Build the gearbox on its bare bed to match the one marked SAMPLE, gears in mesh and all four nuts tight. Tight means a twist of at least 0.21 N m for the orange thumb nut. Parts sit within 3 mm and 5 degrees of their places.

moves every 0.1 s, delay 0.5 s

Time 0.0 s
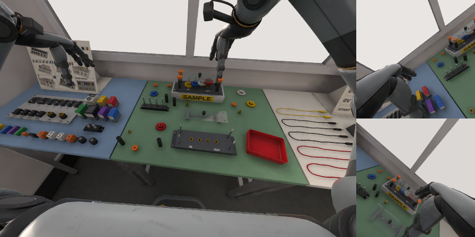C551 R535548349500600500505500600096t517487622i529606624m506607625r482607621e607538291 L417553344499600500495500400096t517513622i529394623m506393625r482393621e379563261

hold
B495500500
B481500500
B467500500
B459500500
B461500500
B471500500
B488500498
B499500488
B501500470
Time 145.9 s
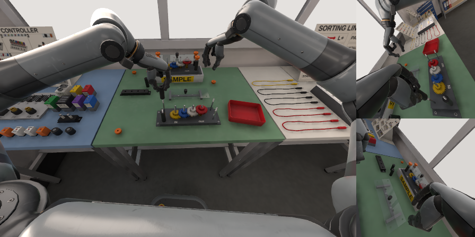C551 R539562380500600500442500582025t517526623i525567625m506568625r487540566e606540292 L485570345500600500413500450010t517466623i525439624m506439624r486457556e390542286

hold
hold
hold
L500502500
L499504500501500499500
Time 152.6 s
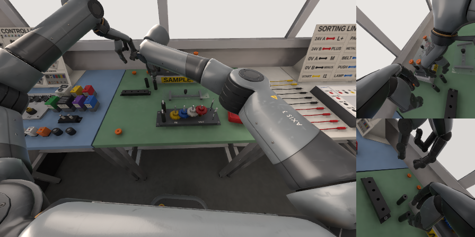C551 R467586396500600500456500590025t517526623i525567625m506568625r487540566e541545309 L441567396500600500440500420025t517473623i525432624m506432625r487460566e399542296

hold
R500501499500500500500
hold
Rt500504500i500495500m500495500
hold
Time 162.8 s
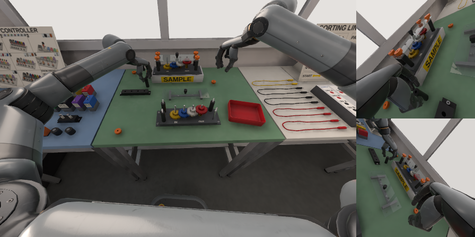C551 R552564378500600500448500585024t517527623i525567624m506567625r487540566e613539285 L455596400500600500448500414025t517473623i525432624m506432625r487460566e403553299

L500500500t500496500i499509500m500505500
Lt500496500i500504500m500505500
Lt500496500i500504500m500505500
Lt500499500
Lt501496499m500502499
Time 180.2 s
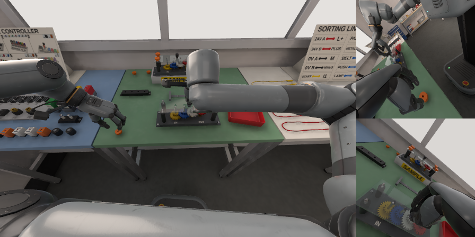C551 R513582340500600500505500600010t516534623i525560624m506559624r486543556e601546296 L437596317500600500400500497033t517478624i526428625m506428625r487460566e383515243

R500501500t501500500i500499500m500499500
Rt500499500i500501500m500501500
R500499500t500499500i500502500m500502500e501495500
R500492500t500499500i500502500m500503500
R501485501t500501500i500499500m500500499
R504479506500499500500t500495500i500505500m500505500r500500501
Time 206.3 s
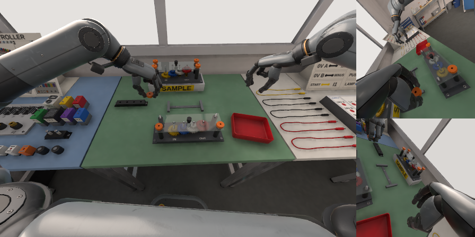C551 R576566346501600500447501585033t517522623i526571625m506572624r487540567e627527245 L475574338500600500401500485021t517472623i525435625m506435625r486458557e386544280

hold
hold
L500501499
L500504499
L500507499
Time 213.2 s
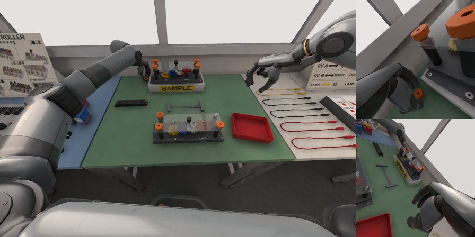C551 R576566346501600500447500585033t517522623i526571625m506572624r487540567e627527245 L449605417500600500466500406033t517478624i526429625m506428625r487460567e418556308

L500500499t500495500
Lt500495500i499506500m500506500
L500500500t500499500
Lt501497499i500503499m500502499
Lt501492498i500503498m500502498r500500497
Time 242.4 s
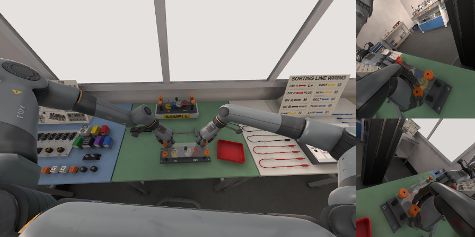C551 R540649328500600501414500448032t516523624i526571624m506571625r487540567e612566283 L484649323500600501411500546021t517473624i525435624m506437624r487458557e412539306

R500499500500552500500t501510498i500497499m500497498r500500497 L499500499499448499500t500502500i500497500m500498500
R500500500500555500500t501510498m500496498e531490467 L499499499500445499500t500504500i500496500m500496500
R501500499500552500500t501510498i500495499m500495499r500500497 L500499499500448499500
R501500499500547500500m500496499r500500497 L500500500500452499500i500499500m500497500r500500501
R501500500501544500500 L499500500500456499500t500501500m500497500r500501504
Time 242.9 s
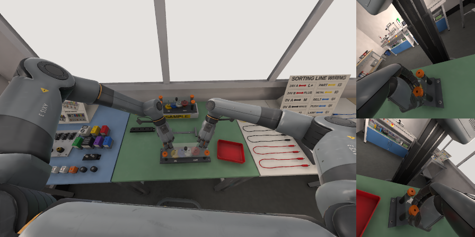C551 R540649328500600500443500418024t516526623i525567624m506565625r487540567e604567290 L484650323500600501438500579023t517474624i525434624m506436624r487458557e419541309

R500500500501540501500t502508498r500500497e514501473 L499500500501460499500r500501505
R499500500501537501500r500500497e511521467 L500500500501462499500t500499500i500499501m500498501r500501506
R499500500500538501500 L501500500500462500500r500501505
R499500500501541501500r500501497e501540463 L501500500500459500500i500499500r500501504
R499500500501544500500 L500500499501456500500t500497500i500503500m500502500
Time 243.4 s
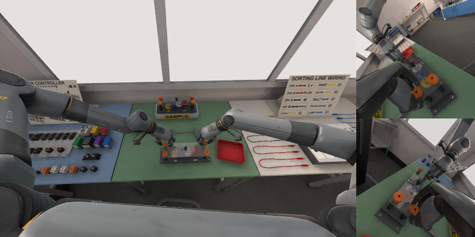C551 R540649328502600500400502507020t516529623i525567624m506565624r487541562e621561272 L484650323500600500401500486032t517479624i526430624m506431624r487458558e401540298

R499499500501548500500 L500500499501452500500t500494500i499507500m500506500
R500499500501552499500t501508498i500497499m500497499r500501499 L500499499501449500500t500494500i499506500
R500499501501537499500t501503500i500499500m500499500r500501500 L500499499501464500500t500499500i499506500m500505500
R500500501501513500500t500499500i500501500m500501500r500500501 L501499500501487500500t501497499i500502499m500501499
R500500501501484500500t500499500r500499501 L501500502500516501500t501494498i500504498m500501498r500499499e495490497
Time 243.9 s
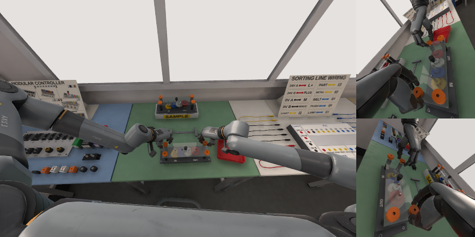C551 R540648328500600499425501567020t516528623i525566624m506564624r487541558e623573258 L484649323500600499431500428033t517478624i526429625m506429625r487460565e399543296

R499500500500460499500t500499500i500502500m500502500 L501500501500540501500t501489497i500505498m500502498r500500497
R499500500500451500500t500498500i500503500m500503500 L500499501500548500500t501488497m500503499e484473489
R500500500500453501500t500497500i500504500m500504500 L499500501500547500500r500500497
R501500501500456501500i500502500 L499499502500545500500t500490498r500500497
R502499502499459500500m500503500r500499504 L500499502500542500500r500500497
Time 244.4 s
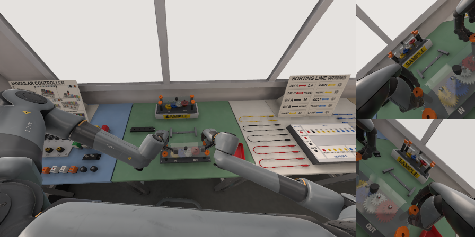C551 R540648328499600500483500599022t516527624i525566625m506564624r487542557e615593247 L484649323501600500491500400023t516475624i525435625m506435625r487460566e403555300

R502499502499461500500r500499505 L500500502500539500500r500500497
R501499501499460501500r500499506 L500499502499540500500r500500497
R499500500499457501500i500501500m500501500r500500505 L500499501500543501500
R498499500499454501500r500500504 L501500501500546501500e520497516
R498499500499449501500 L501500502500550501500t499490497r500499499
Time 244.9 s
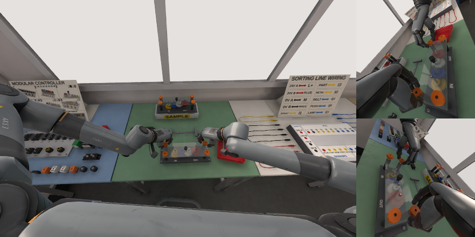C551 R540649328501600500417500556030t516524624i526571625m506569624r487541558e623570260 L485649323500600501422500437021t517473623i525436624m506436623r487460562e398544296

R499499500499446500500t500503500i500497500m500498500 L501499501499554501500
R499499500499444500500t500505500i500495500m500496500 L501499501499556501500
R499499500499448500500m500496500e467505531 L502500501500552501500t499493498i500503499r500499499
R500499499499468500500t500504500i500495500m500496500 L501500501500533501500t500498500i500501500m500501500r500500499
Rt500499500i500499500m500496500 L500500500t500501500i500499500m500499500r500501500
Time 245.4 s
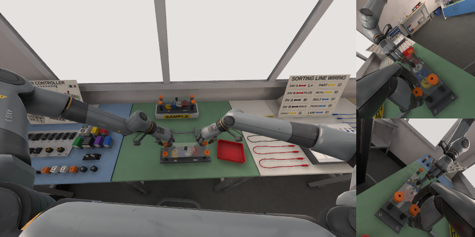C551 R540649328501600501402501481031t516523624i526571625m506571624r487540565e617564276 L484649323500600501401500511021t517473624i525436624m506436623r487460558e404540301

R500500499t500501500m500501500 Lt500502500m500499500r500501501
Rt501505498i500498499m500499499r500500499 Lt500502500i500499500m500498500
R500500500500499500500t502511498i500496499m500498499r500500497 L500501500500501500500t500503500i500498500m500497500
Ri500495499m500496499 Lt500503500i500497500m500497500
Rt501510498r500500497 Lt500502500i500497500
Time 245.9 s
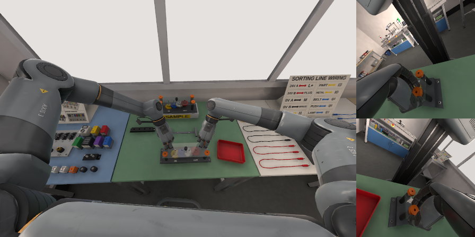C551 R540649328499600500452500412024t516527624i525567625m506567624r487540566e603568290 L484650322501600500446500584021t517473623i525435624m506436624r487458557e421542310

Ri499494499m500495499r500500497 L500499499i500497500m500498500r500500501
Lr500500505
R499499498r500500497 Lm500498501r500501506
R498499498r500500497 Li500499500r500500506
Lr500500504
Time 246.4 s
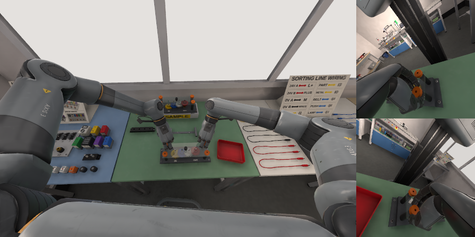C551 R540649328500600500454500411021t516528623i525567625m506566624r487540564e602568291 L483650323500600500448500585028t517477623i525432625m506432624r487459558e422542311

Rm500497499r500501498 Lm500499500
hold
Lr500500501
R499499499500513500500r500501499 L500500500500487500500
R499499499500535500500 L500500500500465500500
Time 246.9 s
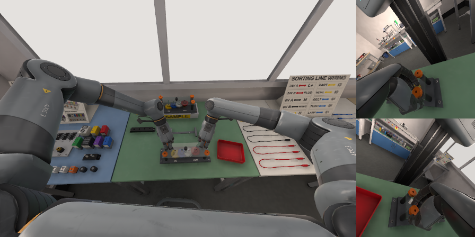C551 R540648328500600500454500411021t516528624i525565625m506564624r487540560e602568291 L483650323500600500448500585031t517477623i526429625m506430624r487460564e422542311

R499499499500550500500t502511497r500501499e530493472 L500499499500450499500
R500499500500554500500 L499499499500445499500
R500499500500552500500 L499499499500447499500
R500500500501549500500 L499499500501451499500
R501500500501545500500 L499500500501455499500
R500500500501542501500 L499501500500458499500
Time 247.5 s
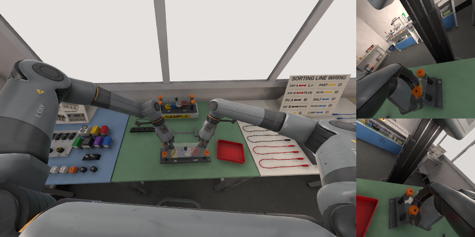C551 R540648327500600500433500425021t516527624i525565625m506564624r487542557e606568286 L484650322500600500429500570032t517478623i526429625m506429624r487460567e416542308

R499500500501540501500e511517468 L500500500500460499500
R499499500500540500500e506535462 L500500500501460499500
R499499500501542500500 L500500500501458500500
R499500500501543500500 L500500499501456500500i500501500m500501500
R499500500501547499500 L500500499501452500500t500496500i500505500m500505500
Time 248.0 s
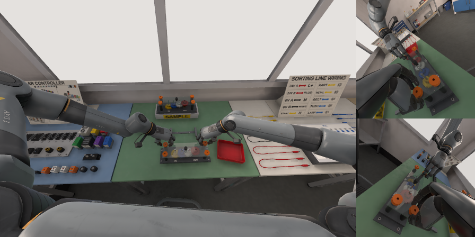C551 R540649328501600500401501510021t516528623i525566625m506565624r487542557e620563271 L484650323500600500401500483032t517478623i526429625m506429624r487460567e401540298

R500499501501552499500t502509498 L500500499501449500500
R501499501502539499500t501504499i500498499m500498499 L501499499501463500500t500496500i500505500m500505500e516523511
R500499501501517499500t500499500i500501500m500501500 L501499500t500501500i500505500m500505500
R500500500500488499500 L501499502500513501500t500497500i500501500m500501500
R500500500500461499500t500499500i500502500m500502500 L501500502500538501500t501493499i500502499m500502499r500500497e485478490
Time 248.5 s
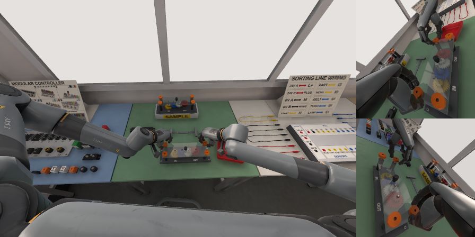C551 R540648328499600499436501577021t516528623i525565625m506565624r486542557e622579253 L484649323500600500443500418032t517477623i526429625m506429624r487460567e398546296

R500500500500451500500t500498500i500503500m500503500 L501500500500548500500t501489497i500503498m500502498
R501500501500452501500t500496500i500504500m500504500e513470515 L499500500500547500500i500503499r500500497e490476491
R501500501500456501500e510452534 L499500502500545500500t500489497i500504499m500504499r500500497
R501500501500458500500i500502500r500499504 L499499502500543500500t499490498r500500497
R505499504500460500500m500501500r500499505 L500499502500541500500r500500497
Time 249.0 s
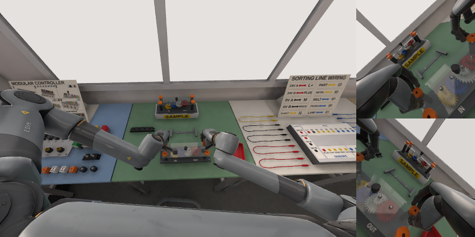C551 R539648328500600499468501595024t516526623i525567625m506566624r487542557e619587249 L485649324500600500474500403024t517476624i525435625m506436625r487460567e400551298

R501500501499459501500t501500500r500499505 L500499502500541501500r500500497
R500499500500456500500r500499505 L500499502500543501500m500503499
R499499500500453501500r500499505 L500500502499546501500r500499497
R499499500499449501500 L501500502499550501500
R499500501499446500500t500502500i500497500m500497500 L501500502500554501500
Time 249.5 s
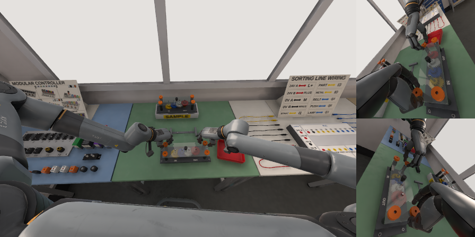C551 R540648328501600500411501545031t516523623i526571625m506570625r487542557e623568263 L485649323500600501414501449020t518473623i525436624m506437624r487460562e398542296

R500500501499444500500t500505500i499495500m500495500r500500501 L501499502500555501500r500499499
R500500500499448499500i499495500m500495500 L501499502500551501500t499492498i500503499m500502499
R500499500499467499500t500504500i499494500m500495500 L501500501500532501500t500498500i500501500m500501500
R500499499499491499500t500501500i500499500m500499500e493498507 L501501501500508501500t500501500i500501500m500500499r500501501
R500500499500520500500t500505499i500498499m500499499r500500498 L500501501500480500500t500502500i500499500m500499500
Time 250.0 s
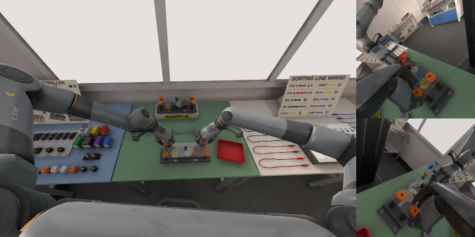C551 R540648328500600501407500463032t517523623i526571625m506571625r487540566e615567279 L484650323500600500405500530020t518473623i525437624m506437624r487459558e408539304

R500500500500543500500t500508498i500497499m500498499r500500497 L500500500500457499500t499502500i500499500m500498500
R500500500500553500500t501509498m500498499e532491469 L500500500500446499500t500503500i500498500m500497501
R500499500500555500500i500496499m500497499r500500497 L500500500500445499500t500504500i500498500m500497500
R500499499500552500500t502510498i499494499m500495499r500500497 L499500500500449499500t500503500
R501500500500548500500 L499499500500452499500t499501500i500498500m500497500r500500502
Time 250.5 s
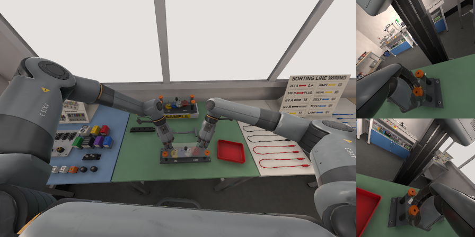C551 R540648328500600500451500413023t517526624i525566625m506565625r487540567e603570290 L484650323500600500445500583022t519474624i525435624m506436624r487458557e422541311

R501500500501545500500r500500497 L499499500500455499500i500498500m500497500r500501505
R500500499501542500500i499493498e513512466 L500500499501457499500t499499500i500498500r500501506
R499500499501541501500e508532459 L500500499501459499500i500498500m500498500r500500506
R500500499501542501500r500501498 L500500499500458500500
R500500499501544500500 L500500499500457500500r500500503
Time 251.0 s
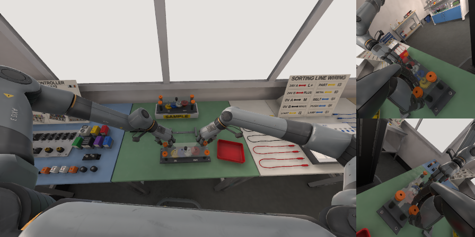C551 R540648328501600500401501485021t516528623i525565625m506564624r487540562e617565275 L484650323500600500400500507029t518478623i525432624m506433624r487459558e404540301

R499500500501547499500 L501500499501454500500t499495500i500504500m500504500
R500500500501551499500i500494498r500501498 L501500499501449500500r500500501e516530512
R500499500501544500500t501506499i500497499m500498499r500501499 L500500499501457500500t500495500m500504500
R500499500501524500500t500501500i500499500m500499500r500500501 L501499500501478500500t501501500i500504500m500504500
R500500500501508499500t500499500i500501500m500501500 L502499501t501502500i500504500m500504500
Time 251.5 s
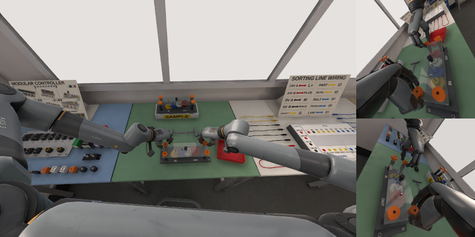C551 R540648328500600499421501561020t516528623i525565625m506564624r487540559e623574257 L484649323500600500427500432032t517478623i526429624m506429624r487460565e398544295

R500500500t500499500i500502500m500502500r500499501 Lt501498499i500499500m500499500
Rt501498500i500502500m500503500 Lt501493499i500500499m500500499r500500499
Rt501498500i500503500m500503500 Lt501491499r500500497
Rt501496500i500504500m500505500r500499503 Lt501491499i500502500m500502500
Rt500498500r500499505 Lt501491498m500502500r500500497
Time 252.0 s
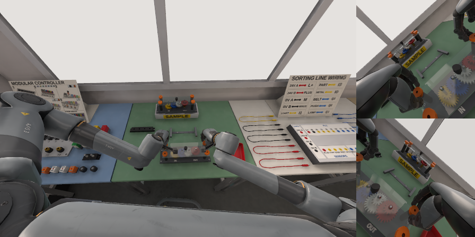C551 R540648328499600500484500599021t516527624i525565625m506564625r487542557e614595245 L484649324501600500492500400025t516475624i525434624m506434624r487460567e403556299

Rr500499506 Lt501491498i500503500r500500497
R501501502r500500505 Lt502490498i500503499m500502499r500500497
Li500503499r500500497
Rr500500502 Lr500500497
Rr500500501
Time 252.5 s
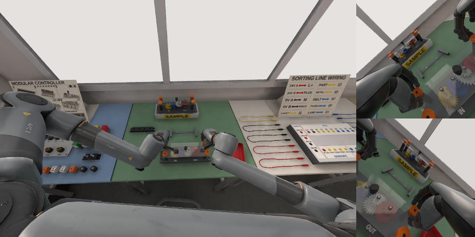C551 R540648328500600500485500599028t517524624i526569625m506568625r487541559e613596245 L485649324500600500492500400023t516474624i525435624m506435623r487460564e403556299

Lr500499497
R500500500500497500500 L500499502500502500500
R500500500499479500500 L500500502500520500500e492486495
R500501499499458500500 L501500502500542501500r500499499
R500500500500450501500 L500500501500550501500e485473489
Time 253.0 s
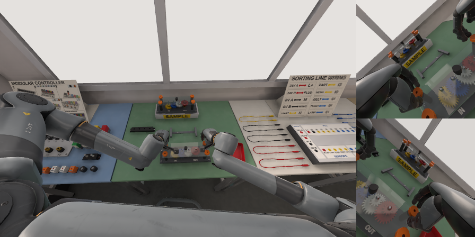C551 R540648328500600500485500599032t516523624i526571625m506571625r487540566e613596245 L485649324500600500492500400022t516474624i525435624m506436623r487460560e403556299

R500500501500452501500 L499500502500548500500r500499499
R501499502500455501500 L500500502500545500500t499490498
R502499502500457501500 L500500502500543500500t499490497r500499500
R502499502499459501500e494478532 L500500502499542500500
R501499501499457500500 L501500502499544500500
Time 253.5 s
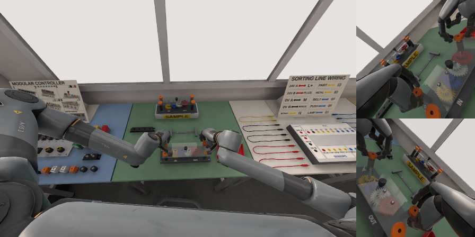C551 R540649328501600500455501589032t516523624i526571625m506571625r487540566e619588249 L485649324500600500462500408021t517474624i525436624m506436623r487459557e400551298

R499499501499453501500 L501499502500547500500
R498499501499450501500 L501499502500550501500t498491498e526499519
R499499500499447501500 L502500501500553501500
R500499500499445500500t500506500i499495500m500495500 L502500501500555501500
R499499500499444500500e465504536 L502499501500556501500
